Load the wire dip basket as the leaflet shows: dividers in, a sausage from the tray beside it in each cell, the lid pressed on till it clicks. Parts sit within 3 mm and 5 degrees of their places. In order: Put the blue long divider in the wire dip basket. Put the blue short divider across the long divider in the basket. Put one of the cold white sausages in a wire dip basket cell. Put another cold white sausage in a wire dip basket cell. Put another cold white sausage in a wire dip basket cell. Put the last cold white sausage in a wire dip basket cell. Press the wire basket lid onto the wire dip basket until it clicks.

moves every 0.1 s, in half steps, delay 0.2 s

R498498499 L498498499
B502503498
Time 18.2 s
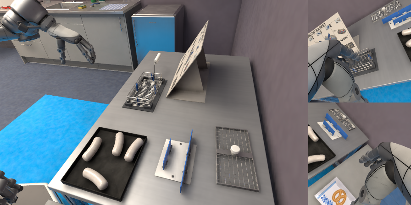C539 R413582289498600499600502501104t509490633i525612635m507613635r489613631e353554212 L415581423500600499400500499104t509510633i525388635m507387635r489387631e335564484

B507510492
B514519485
B521529478
R503500508 L503504508 B527537473
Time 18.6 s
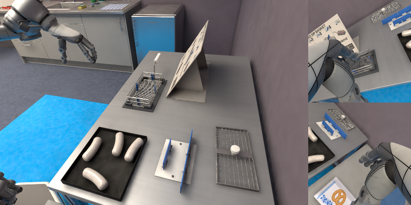C539 R414582289499600500600501499104t509490633i525612635m507613635r489613631e353554214 L420581423500600500400500502104t509510633i525388635m507387635r489387631e341565487

B532543468
B536547464
B538549461
B539550460
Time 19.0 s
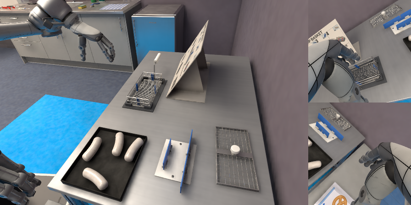C539 R424582295498600500599502488104t509490633i525612635m507613635r489613631e354554225 L445582427500600499401500513104t509510633i525388635m507387635r489387631e369565497

B538549462
B535546464
B531541468
B526535473
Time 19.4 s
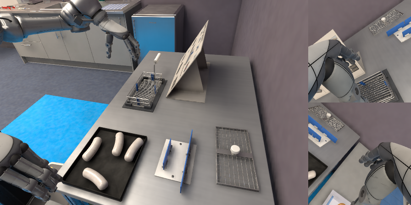C539 R433582298498600500597502477104t509490633i525612635m507613635r489613631e356554236 L467582427499600499403500523104t509510633i525388635m507387635r489387631e403564505

B520527479
B513518486
B506509494
hold
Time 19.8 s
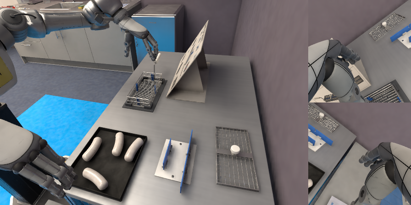C539 R439582299498600500596502471104t509490633i525612635m507613635r489613631e358554243 L482582426499600499404500529104t509510633i525388635m507387635r489387631e423564508

hold
hold
hold
hold
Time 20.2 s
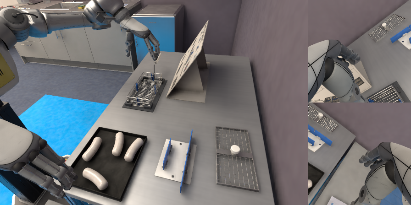C539 R439582299498600500596501471104t509490633i525612635m507613635r489613631e359554243 L481581426500600499404500529104t509510633i525388635m507387635r489387631e423564509

hold
hold
hold
hold
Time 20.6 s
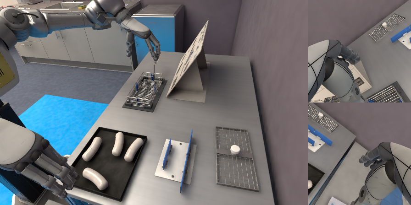C539 R439582299498600500596502471104t509490633i525612635m507613635r489613631e359554243 L482582426500600499404500529104t509510633i525388635m507387635r489387631e423564509

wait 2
Lr499517501
Lr499546491
Li501500500r500566460
Lr501550443
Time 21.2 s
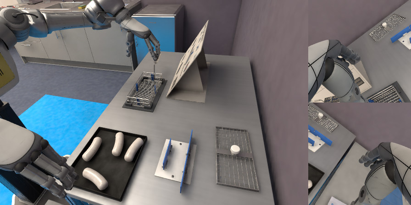C539 R439582299498600500596502471104t509490633i525612635m507613635r489613631e359554243 L482582426500600499404500529104t509510633i525388635m507387635r488396632e423564509

Lr502523452
hold
Lr501500493
L499498497t500497501i500502501m500501500
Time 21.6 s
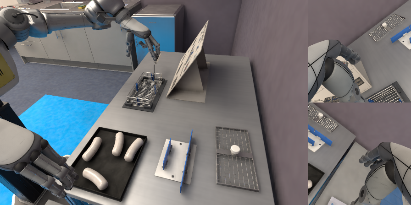C539 R439582299498600500596502471104t509490633i525612635m507613635r489613631e359554243 L482581426500600499404500529104t509510633i526388635m507387635r489457576e423564509

L509502464t501494501i500505501m500505500
L522508422t501491501i500508501m500508500
L531512401t502489500i500509500m500510500
L530510398t502491499i500504498m500511500
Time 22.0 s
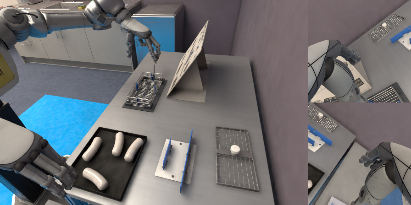C539 R439581299498600500596501471104t509490633i525612635m507613635r489613631e359554243 L483582421499600499404500529098t509506634i526393637m506390635r490456572e429567501

L524510405t501491500m500511500
L521512412t501491500i500502499m500511500
L519516415t502490500i500506500m500511500
L517520414t502490500i500510500m500511500
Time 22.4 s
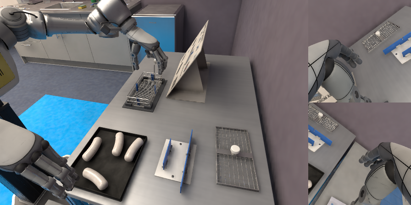C539 R439582299498600500596502471104t509490633i525612635m507613635r489613631e359554243 L491585397499600500404499529074t512493634i526400635m506406635r490456572e440570481

L519524420t502490500i500511500m500511500
L521524425t502490500i500511500m500511500
L521522430t501491500i500511500m500505500
L520520431t500498500i500511500m500505500
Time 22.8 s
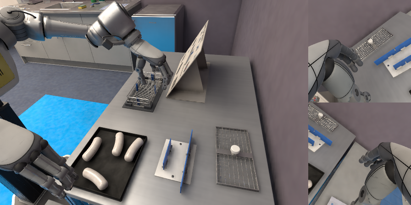C539 R439582299498600500596502471104t509490633i525612635m507613635r489613631e359554243 L496591379499600500404499529048t514480634i525413636m506419635r490456572e445573464

L516522438t500498500i500505500
L515522445t500502500m501500500
L517524446t500494499i500502499m500503499r500500499
L520524447t500501500i500502500m500501500e502498447
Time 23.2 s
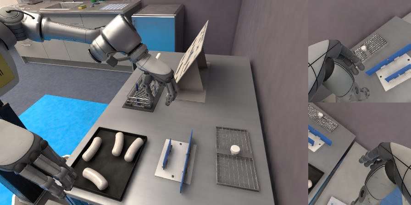C539 R439582299498600500596502471104t509490633i525612635m507613635r489613631e359554243 L499595366499600500404499529037t514477634i525422636m506424635r490456572e446574450

L522526453t500501500i500501500m500501500
L523526460t500494499i500504499m500503499r500500499
L523530465t500501500i500501500m500499500r499500500
L522532466t500499500i500501500m500501500
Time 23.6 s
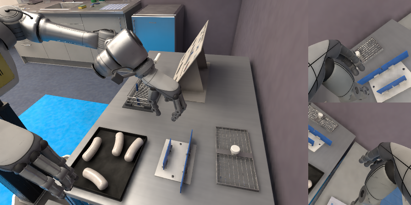C539 R439582299498600500596502471104t509490633i525612635m507613635r489613631e359554243 L504601354499600500404499529036t514476634i525423635m507425635r490456571e447573439

L521534468499502497500i500499501m500498501r500500501
L519534467
L518536469
L518538473
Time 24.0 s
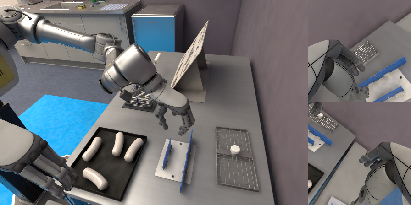C539 R439582299498600500596502471104t509490633i525612635m507613635r489613631e359554243 L509608346499600500405499530034t514475634i526425635m507425635r489456571e445575430

L521538477
L519538481
L519540485
L516540490
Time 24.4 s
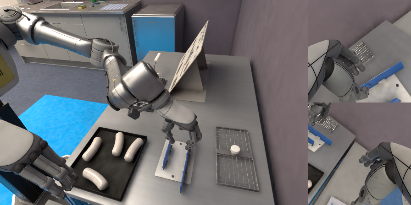C539 R439582299498600500596502471104t509490633i525612635m507613635r489613631e359554243 L514618338499600500405499530034t514475634i525425636m507424635r490456572e443576421

L508526497
L503510504
L500500504
hold
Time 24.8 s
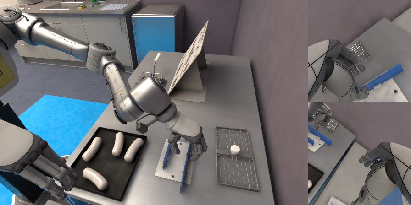C539 R439582299498600500596502471104t509490633i525612635m507613635r489613631e359554243 L517624336500600500405500530034t514475634i525425636m507424635r490456572e442578417

hold
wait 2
L497496505
hold
hold
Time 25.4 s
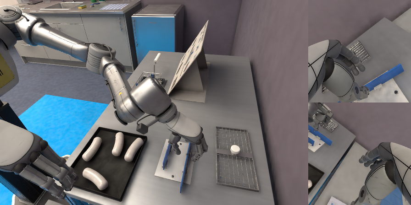C539 R439582299498600500596502471104t509490633i525612635m507613635r489613631e359554243 L517624337500600500405500530034t514475634i525425636m507424635r490456572e442578418

L496498503
hold
L496504503
L499520502
L499534502
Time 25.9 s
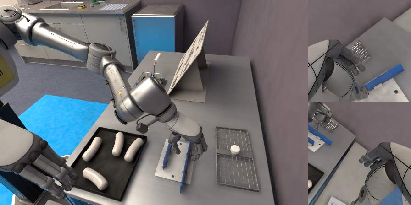C539 R439582299498600500596502471104t509490633i525612635m507613635r489613631e359554243 L517625337500600500405500530034t514475634i525425636m507424635r490456572e442578418

L499536502
L496534503
L495534504
L498528504e494506490
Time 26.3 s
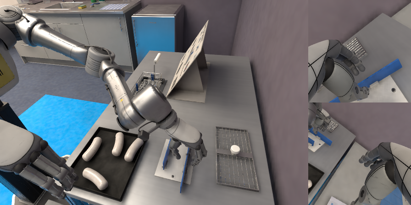C539 R439582299498600500596502471104t509490633i525612635m507613635r489613631e359554243 L517633337500600500405500530034t514475634i525425636m507424635r490456572e440582416

L500512504
L500500504
hold
hold
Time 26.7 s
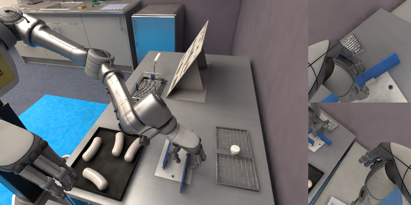C539 R439582299498600500596502471104t509490633i525612635m507613635r489613631e359554243 L517636337500600500405500530034t514475634i525425636m507424635r490456572e439583416

Lt500498501i500504500m500503500
Lt501496501i500506500m500505500
Lt501496500i500506500m500505500
Lt501494500i500506500m500505500
Lt501495500i500506500m500505500
Li500506500m500505500
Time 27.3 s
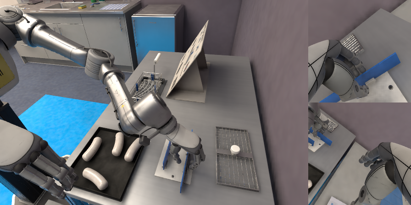C539 R439582299498600500596502471104t509490633i525612635m507613635r489613631e359554243 L517636337500600500405500530025t515471634i526431636m507429635r490456572e439583416

Lt501495500i500506500m500505500
Lt501495500i500506500m500505500
Lt501495500i500507500m500505500
Lt501495500i500507500m500505500
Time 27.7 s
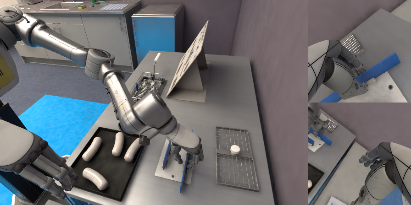C539 R439582299498600500596502471104t509490633i525612635m507613635r489613631e359554243 L517636337500600500405500530013t516465634i526438636m507435636r490456572e439583416

Lt501495500m500505500
Lt501495500m500506500
Lt500496499i499505498m500502499
Lt501486494i497510496m500505496r500500498
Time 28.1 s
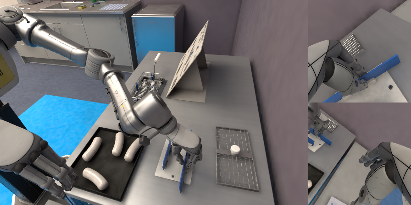C539 R439582299498600500596502471104t509490633i525612635m507613635r489613631e359554243 L517636337500600500405500530001t517460635i526443637m507442636r490456572e439583416

Lt503476490i496515494m499509494r500500497
Lt503473487i495516493m499511494r500500497
Lt503474489i495517493r500500497
Lt503474489r500500497
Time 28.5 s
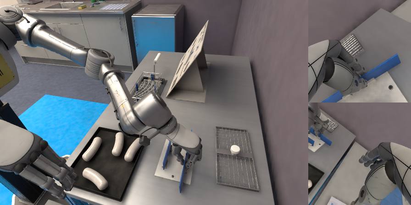C539 R439582299498600500596502471104t509490633i525612635m507613635r489613631e359554243 L517636337500600500405500530000t517458634i526444636m507444634r490456569e439583416

Lt502475489i497518493r500500497
Lt502475489r500500497
Lt502475489r500499497
L496496503t502474488r500499497
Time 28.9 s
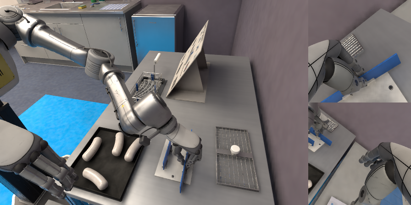C539 R439582299498600500596502471104t509490633i525612635m507613635r489613631e359554243 L517636337500600500405500530000t517458634i526445636m507444634r490456565e439583416

L494488503t502474488i495516493r500499497
L494480503t502474488
L495472504t502473488m499509495r499499498
L496466503t503472487i494513494m499507496
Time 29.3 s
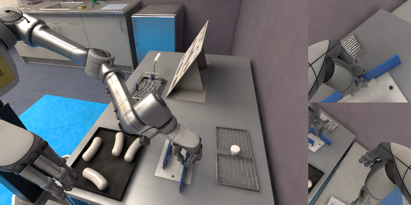C539 R439582299498600500596502471104t509490633i525612635m507613635r489613631e359554243 L517635337500600500405500530000t517460634i528447635m507445634r490455562e440582417

L496458503t503471487i494511495r500498499
L496446498t503471487
L498438499t503471487m499509495
L499446502t503472488i494513494
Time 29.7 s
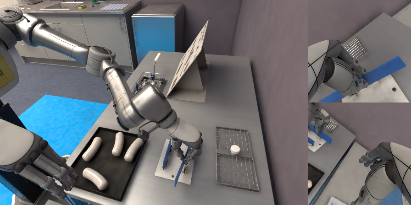C539 R439582299498600500596502471104t509490633i525612635m507613635r489613631e359554243 L517626337500600499405500530000t517459634i528447635m506444634r489453560e441579418

L498470504t503472488i494514494
L498490504t503472488
Lt503473488
Lt503473488i494516493m500509496
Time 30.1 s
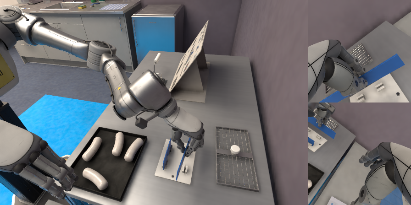C539 R439582299498600500596502471104t509490633i525612635m507613635r489613631e359554243 L517619337500600500405500530000t517458634i527446636m506444634r489453560e443576418

L491492513t502473488
L477478544502498496500t502473488
L465468572503496495500t502473488i501518492m499506497e514510582
L459468580504496493500t502473488i502519492e511508587
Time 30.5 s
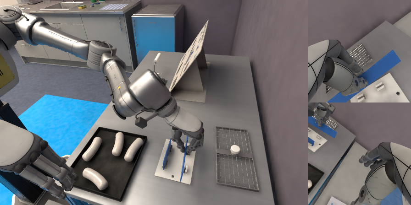C539 R439582298498600500596502471104t509490633i525612635m507613635r489613631e359554243 L516618338500600500405500530000t517458634i519444636m507446633r489453560e443577424

L458470577505496494500t501473488
L460474578505496496500t501474488i497516493m499509495
L460480581505498496500t501473488i496515494
L460486583505498496500t501473488
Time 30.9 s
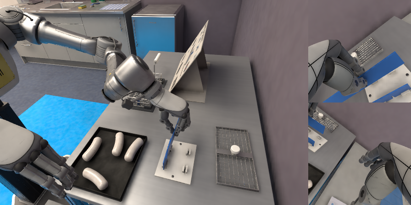C539 R439582299498600500596502471104t509490633i525612635m507613635r489613631e358554243 L508611355507600502404506527000t517458634i525446636m506443635r489453560e445580443

L460492583504498497500t500474488i499518492m500508496
L453500582t500474488i497517493e486508576
L449504582t500474488e480506578
L446500582t500474488i500519492m500507497e476506578
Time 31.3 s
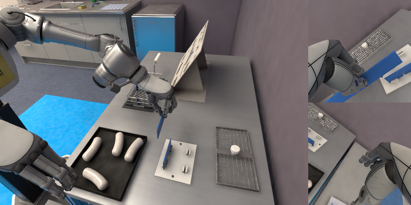C539 R439582299498600500596502471104t509490633i525612635m507613635r489613631e359554243 L499609373511599504404509526000t517458634i522444636m505444634r489453560e442582461

L446498582t499474488m500506497e473504578
L445498584t499473488i499518492e470500579
L445498584t499473488i497514494m500508496
L450498580t499473488m500509495
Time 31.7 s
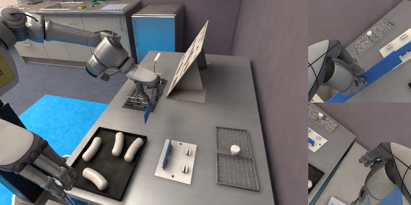C539 R439582299498600500596502471104t509490633i525612635m507613635r489613631e358554243 L487609390511599504404509526000t517458634i525446636m506444635r489453560e435584480

L455498578t499473488
L464500578t499473488
L474502577t499473488i495513495
L487502570t499473488
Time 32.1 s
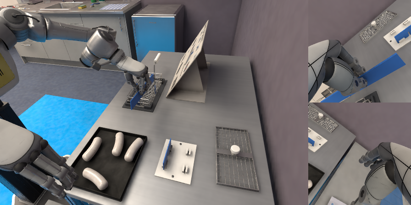C539 R439582299498600500596502471104t509490633i525612635m507613635r489613631e359554243 L477609408511599504404509526000t517458634i527446636m506443635r489453560e426582498

L496502561t498473488e464476551
L502504557t498474488e467472546
L502508557t498474488i496514494e465478542
L503512555t498474488e464480540
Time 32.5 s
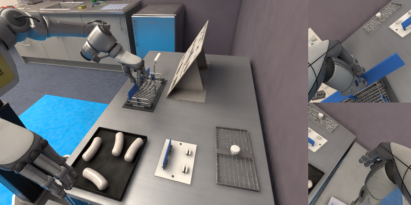C539 R439582299498600500596502471104t509490633i525612635m507613635r489613631e359554243 L475610422510599505404508526000t517458634i526446636m506443635r489453560e417577511

L506514553t498474488e466480534
L507516551t498473488i495513495e468482531
L507518551t498473488e468488526
L509518548501498498500t498473488e472488524
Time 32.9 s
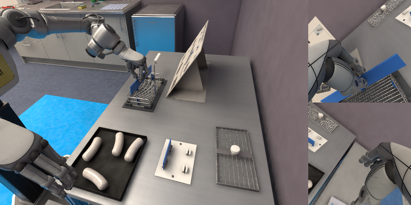C539 R439582299498600500596502471104t509490633i525612635m507613635r489613631e359554243 L477613434510599505404508526000t517458634i527446636m507443635r489453560e409572519

L510516537t498474488
L504508518t498473488
Lt498473488
L497498501t498473488
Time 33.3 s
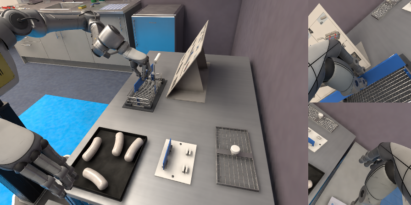C539 R439582299498600500596502471104t509490633i525612635m507613635r489613631e359554243 L479617444510599505404508525000t517458634i527446636m507443635r489453560e404570523

Lt498473488
L498500499501500498500t498473488
L496510498503496495500t498473488
L496518498504494493500t498473488
L495520497505494491500t498473488
